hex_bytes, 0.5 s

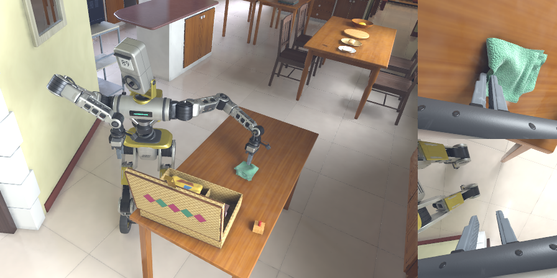R -369 1087 1272, 0 100 0, -1 0 -100, 32. L 343 1259 1467, -13 97 -23, -47 -26 -84, 6. Base. Camera 1287, 5 60 80, 100 -8 0

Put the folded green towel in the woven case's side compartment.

800800800800800800B6A80680B7B88B47F77FBAB2800800800
